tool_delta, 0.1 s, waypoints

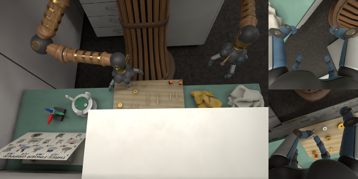R -164 1056 436, 0 100 0, 46 0 -89, 12, tips 0 -15 179, 117 0 176, 0 16 179, -118 0 176. L 457 1016 515, 0 100 0, -100 0 2, 150, tips 0 85 179, 85 0 179, 0 -84 179, -84 0 179. Base. Camera 1125, -10 94 34, 99 10 0

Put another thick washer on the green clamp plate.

R485494476499500500488t500508496i499500501m500488494r500500500 L500500500500500500499t500500500i500500500m500500500r500500500 B500500500
